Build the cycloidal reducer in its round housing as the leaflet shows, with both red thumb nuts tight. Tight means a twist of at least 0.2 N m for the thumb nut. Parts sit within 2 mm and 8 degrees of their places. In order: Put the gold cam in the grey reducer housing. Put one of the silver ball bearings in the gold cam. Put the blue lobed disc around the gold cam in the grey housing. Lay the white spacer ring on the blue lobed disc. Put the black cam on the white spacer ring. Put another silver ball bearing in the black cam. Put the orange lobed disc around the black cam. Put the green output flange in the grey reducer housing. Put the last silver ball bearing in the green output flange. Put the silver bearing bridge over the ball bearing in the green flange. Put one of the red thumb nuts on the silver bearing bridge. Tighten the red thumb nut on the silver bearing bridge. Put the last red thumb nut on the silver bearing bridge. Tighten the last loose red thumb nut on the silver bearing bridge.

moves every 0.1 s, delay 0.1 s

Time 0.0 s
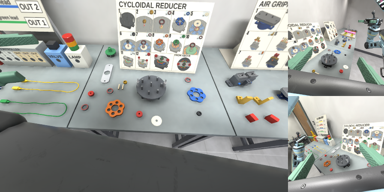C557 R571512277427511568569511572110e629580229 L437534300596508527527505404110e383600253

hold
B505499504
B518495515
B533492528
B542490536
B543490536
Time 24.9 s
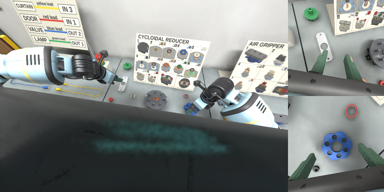C557 R571636318492599509578500563104e619594252 L463609352538580547578500438041e373546297

hold
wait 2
R501508500500501500500e497505497
R502516500
R501517500500501500500
R501513501
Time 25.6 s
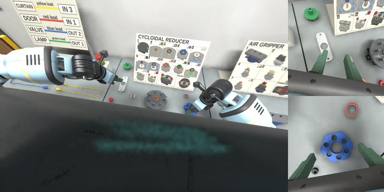C557 R571639318492599510579500562104e618595250 L463609352538580547578500438041e374546297

R500508500
hold
hold
R500500500500500500460
R500500500500500500460
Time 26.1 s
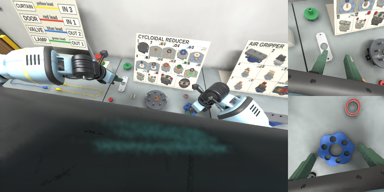C557 R571643319492599510579500561104e618596250 L463609352538580547578500438041e374546297

R500500500500500500460
R500500500500500500460
R500500500500500500490
R500500500500500500490
R500500500500500500490
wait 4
R500491501
R500481501
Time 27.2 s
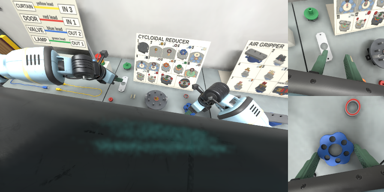C557 R571643318493599510579500561084e618596250 L463609352538580547578500438041e373546297

R498469501500499500500
R493463500500497500500
R481462504500492500500
R469466508499487500500e492486534
R461470510499483500500e492476541
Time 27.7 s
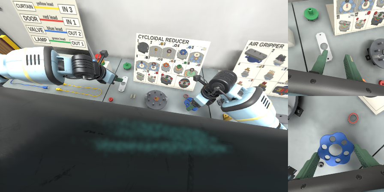C557 R565625320492599510574500568084e618593256 L463609352538580547578500438041e373546297

R459473511500482500500e491472542
R456479510500481501500e485475541
R454485510500481501500e478481538
R453489512500481500500e470488535
R452493513500482500500
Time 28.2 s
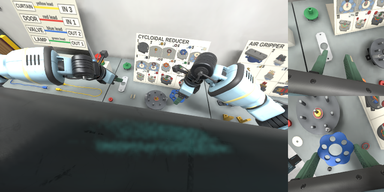C557 R542614325489599506546500589084e611580277 L463609352538580547578500438041e373546297

R452499512500482500500
R454503510500483501500
R465510507501487501500
R478516505501492500500
R491519502
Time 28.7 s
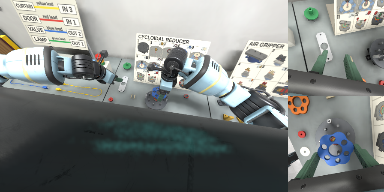C557 R521615330488599502520500598084e592579291 L463609352538580547578500438041e374546297

R498519500
R501513500500500501500
R501506500
hold
hold
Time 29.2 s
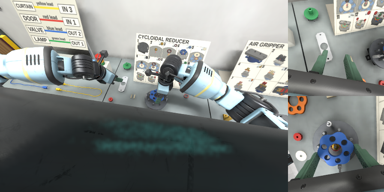C557 R519623331488599502517500599084e590581290 L463609352538580547578500438041e373546297

R500500500
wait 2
R501501500
R501503499
R502506499
R501508500
R501507501
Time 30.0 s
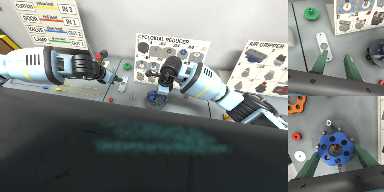C557 R519624331488599502517500599084e591582289 L463609352538580547578500438041e373546297

R500504501
R499501500
R498501499
R499501499
R500501499500501500500
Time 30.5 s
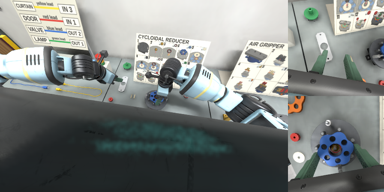C557 R519626331488599502517500599084e590583289 L463609352538580547578500438041e373546297

R501500500
R502500501
R501502501
R500505501
R500506500
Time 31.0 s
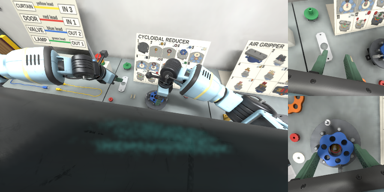C557 R519627331488599502518500598084e591583289 L463609352538580547578500438041e374546297

R500505500
R499504500500499500500
R499503501
R500501501500499500500
R501501501
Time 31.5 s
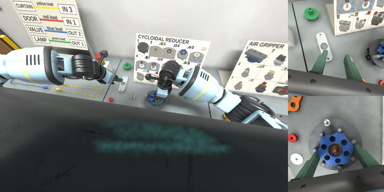C557 R519629331488599502517500598084e590584288 L463609352538580547578500438041e373546297

R501501500500501500500
hold
R501501499500501500500
R500501499
R500501500
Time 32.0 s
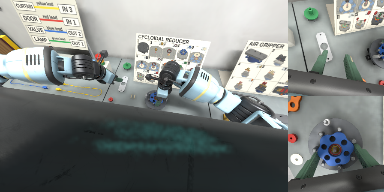C557 R519630331488599502518500598084e590584288 L463609352538580547578500438041e373546297

R500502502500499500500
R500503501
R500504500
hold
hold
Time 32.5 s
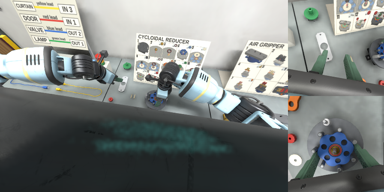C557 R519631331488599502517500598084e590585288 L463609352538580547578500438041e373546297

hold
R500501500500500500514
R500500500500500500511
R500500500
hold
hold
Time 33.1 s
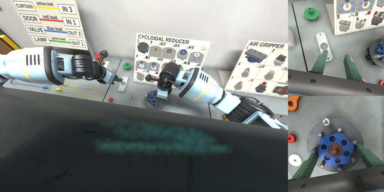C557 R519631331488599502517500598095e590585288 L463609352538580547578500438041e373546297

R500500500
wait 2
R500493500
R500485500
R500473500
R500465498500500500467
R498464492501501502500
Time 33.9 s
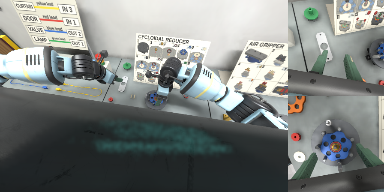C557 R519623331488599502517500598095e591582289 L463609352538580547578500438041e373546297

R498472484501501505500e509500496
R498484471501502510500
R497496461502503513500
R496507458503504515500
R496517459503504516500
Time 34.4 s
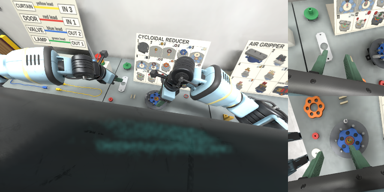C557 R518613317472596507521499598062e598584284 L463609352538580547578500438041e373546297

R496526462503503516500
R496531465504503516500
R497532469504503515500
R497530473504503512500
R498526483502502507500
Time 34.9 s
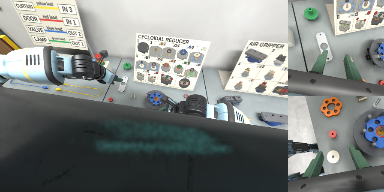C557 R516628298447584515528500596062e612597259 L463609352538580547578500438041e373546297

R499522494
R500513500500500501500
hold
hold
R500500500
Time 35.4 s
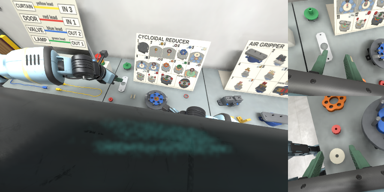C557 R516636295444581517529500596062e614600249 L463609352538580547578500438041e373546297

R500501500
R499507500
R500513499
R500515498
R499513498
R499508499
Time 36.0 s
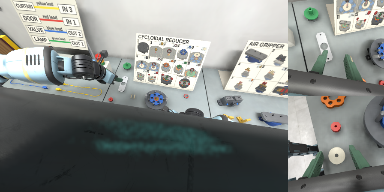C557 R516639295444581517529500596062e614601248 L463609352538580547578500438041e373546297

hold
hold
R500500500500500500460
R500500500500500500460
R500500500500500500460
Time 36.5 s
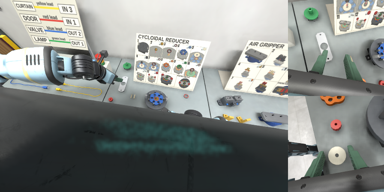C557 R515642294444581517529500596049e613602247 L463609352538580547578500438041e373546297

R500500500500500500460
R500500500500500500490
R500500500500500500490
R500500500500500500490
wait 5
R500492500
R500483501
R500475506500501500500
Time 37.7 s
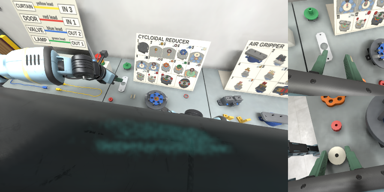C557 R515640294443581517529500596043e613602248 L463609352538580547578500438041e373546297

R499470514500502500500
R499472527500503500500
R500477538500505500500
R500479545500506500500
R501479546500506500500
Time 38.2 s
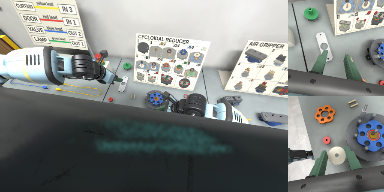C557 R515626307445581520535500594043e611599257 L463609352538580547578500438041e373546297

R501480546500506500500
R501482545500506500500
R500490536501505500500
R500500526501504500500
R500509513
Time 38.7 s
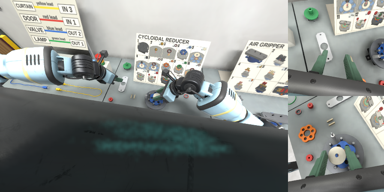C557 R515618328447581525543500590043e605594271 L463609352538580547578500438041e374546297

R500512504
R500510499
R500505499
hold
hold
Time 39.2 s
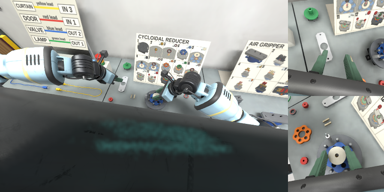C557 R515622332447581526545500589043e603595271 L463609352538580547578500438041e373546297

hold
R500501501
R500503501
R500505501
R500507500
R499508499
R500510499
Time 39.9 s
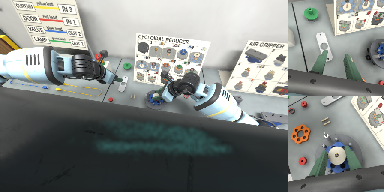C557 R515624332447581526545500590043e603596270 L463609352538580547578500438041e373546297

R500510500
R500510500
R500506500
hold
R500501500
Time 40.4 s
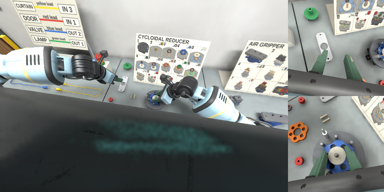C557 R515629332447581526545500590043e602597269 L463609352538580547578500438041e373546297

hold
R500501500500500500514
R500501500500500500509
hold
hold
hold
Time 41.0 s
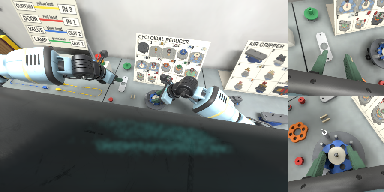C557 R515629332447581527545500589052e602597269 L463609352538580547578500438041e373546297

hold
R500493500
R500484500
R501471500
R503465498500500500490
R512469492
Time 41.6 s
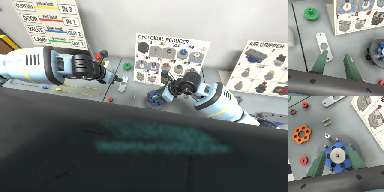C557 R516620331447581527545500589052e603595271 L463609352538580547578500438041e373546297

R522479485
R532489477
R538496471
R541503469
R541508470
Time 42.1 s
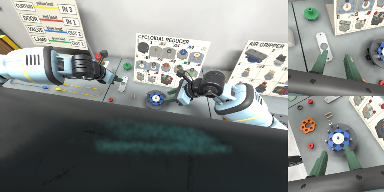C557 R528612322447581527545500589042e616590263 L463609352538580547578500438041e373546297

R540514471499500500500
R539518471
R537522470
R536525470
R534527472
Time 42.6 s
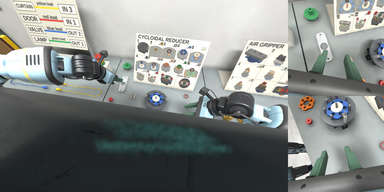C557 R552621305447581526545500589042e633581238 L463609352538580547578500438041e373546297

R532528477
R520527486
R508523495
R501513500
hold
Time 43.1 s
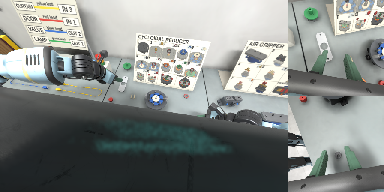C557 R563634296447581526545500589042e639572224 L463609352538580547578500438041e373546297

hold
hold
R499508500
R497516500
R498517500
R500513501
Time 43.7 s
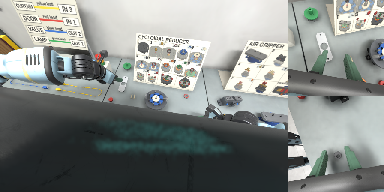C557 R562638296447581526545500589042e638574224 L463609352538580547578500438041e373546297

R500508501
hold
hold
R500500499500500500460
R500500499500500500460
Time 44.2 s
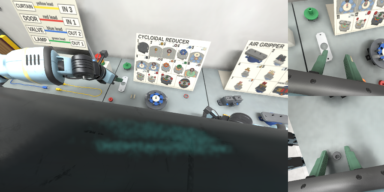C557 R562642297447581526545500589042e637577225 L463609352538580547578500438041e373546297

R500500500500500500462
hold
hold
hold
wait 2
R500490500
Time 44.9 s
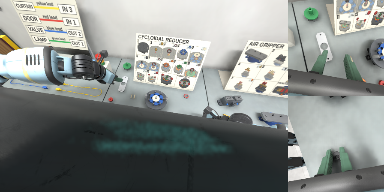C557 R562642297447581526545500589019e637576224 L463609352538580547578500438041e373546297

R498480501
R491474506
R481473514
R469477523500499500500e487522531
R461483530
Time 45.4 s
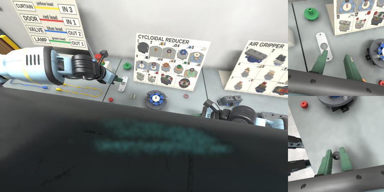C557 R556631301447581526545500589019e637577228 L463609352538580547578500438041e373546297

R457485534
R457484534
R457483532500499500500
R457483531
R457484531501499500500
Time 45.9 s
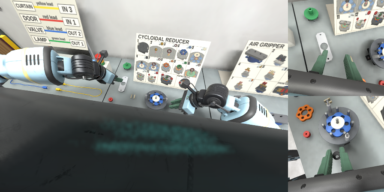C557 R533622318447581525543501590019e621591252 L463609351538580547578500438041e373546297

R458485531
R464491527
R473498521500500500500
R485508511
R495514504
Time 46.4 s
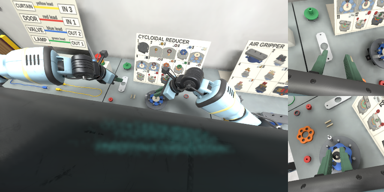C557 R515617332447581525542500591019e603594272 L463609351538580547578500438041e374546297

R500512500
R501506499
hold
R500501500
hold
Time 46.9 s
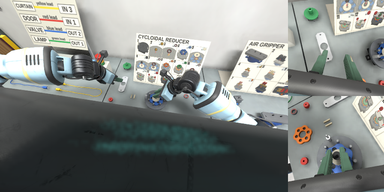C557 R514622332447581525543500590019e602596271 L463609351538580547578500438041e373546297

hold
R500501499
R500502499
R500503498
R500503499500499500500
R500503500500497500500
R500502501500495500500
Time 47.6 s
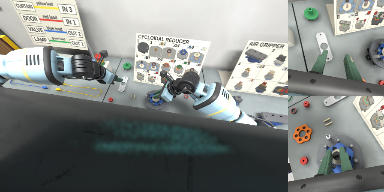C557 R514623331447581525542500591019e602596271 L463609351538580547578500438041e373546297

R499502500500496500500
R498501500500499500500
R499501499500505500500
R500500499500510500500
R501500500500508500500
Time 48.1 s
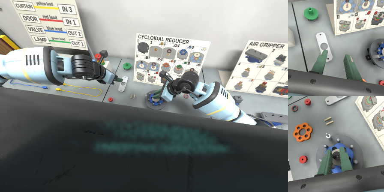C557 R514624332446581524540500591019e601596271 L463609351538580547578500438041e373546297

R501501500
R501504499500498500500
R500507499500495500500
R500509500499496500500
R500509500
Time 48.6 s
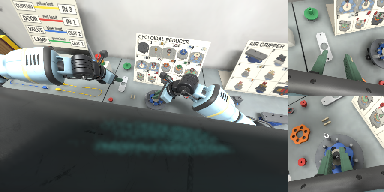C557 R514625332447581526544499590019e602597270 L463609351538580547578500438041e373546297

hold
R500501500
hold
hold
R500501500500500500515
R500501500500500500510
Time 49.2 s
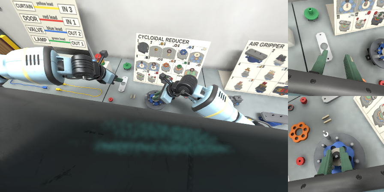C557 R514627332447581525542500591019e601598270 L463609351538580547578500438041e373546297

hold
hold
hold
hold
R499491500
R500481500
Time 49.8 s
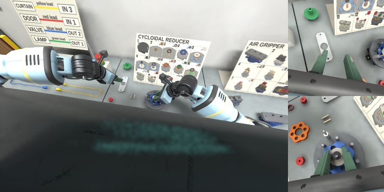C557 R514628332447581525542500591029e601598269 L463609351538580547578500438041e373546297

R503470500
R509465501500502500523
R521471505500506501500
R536482509501510501500
R547493512501513501500
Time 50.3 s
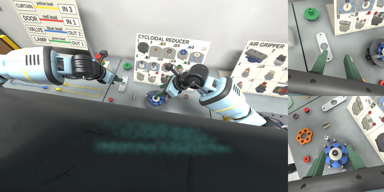C557 R519613333447581527546500589051e605593272 L463609351538580547578500438041e374546297

R552501514501514501500
R553510514500515501500
R551516514501515501500
R549524513501515501500
R548529512501515501500
